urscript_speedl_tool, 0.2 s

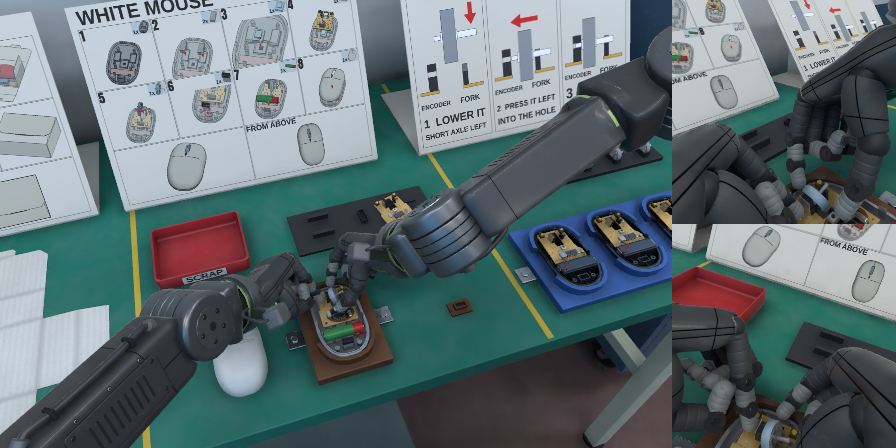R -15 556 389, -42 87 -26, -29 14 95, 19, tips 12 17 104, 13 61 105, 6 37 62, -9 34 55, -18 33 50. L -41 562 385, 58 81 10, -4 15 -99, 0, tips 18 -37 68, 15 -40 104, 6 -36 63, -8 -34 55, -19 -33 50. Camera 596, -2 74 67, 100 3 0

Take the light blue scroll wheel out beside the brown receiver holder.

speedl(in_tool([0.000, 0.001, 0.003, -0.09, -0.10, 0.18]), a=5) # right
rq_move(194) # right
set_thumb([0.000, 0.000, 0.000]) # right
set_index([0.000, 0.000, 0.000]) # right
set_middle([0.000, 0.000, 0.000]) # right
set_ring([0.000, 0.000, 0.000]) # right
set_little([0.000, 0.000, 0.000]) # right
speedl(in_tool([0.000, 0.000, 0.000, 0.00, 0.00, 0.00]), a=5) # left
rq_move(254) # left
set_thumb([0.000, 0.000, 0.000]) # left
set_index([0.000, 0.000, 0.000]) # left
set_middle([0.000, 0.000, 0.000]) # left
set_ring([0.000, 0.000, 0.000]) # left
set_little([0.000, 0.000, 0.000]) # left
